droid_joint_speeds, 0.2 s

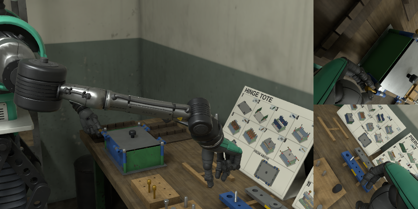R joints 49 87 -61 71 123 -52 -56, 438 -574 204, 0 0 -100, 90 43 0, 32, tips 15 23 125, 24 70 125, 7 70 125, -10 40 66, -21 38 59. L joints 6 65 -43 99 122 -40 63, 353 168 82, 0 -100 -2, -34 -2 94, 4, tips 15 -36 124, 24 -54 125, 6 -55 126, -10 -43 56, -22 -42 51. Torso joints 418. Base. Camera -39 -1276 664, 39 87 -31, 91 -41 0

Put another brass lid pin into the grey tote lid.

[0.00, 0.00, 0.00, 0.00, 0.00, 0.00, 0.00, 0.67, 0.000, 0.000, 0.000, 0.000, 0.000, 0.000, 0.000, 0.000, 0.000, 0.000, 0.000, 0.000, 0.000, 0.000, 0.000, 0.01, -0.01, -0.01, 0.01, -0.03, 0.01, 0.03, 0.95, 0.000, 0.029, 0.008, 0.003, -0.019, 0.006, 0.000, -0.023, 0.008, 0.000, 0.000, 0.000, 0.000, 0.000, 0.000, 0.000, 0.000, 0.000, 0.00]
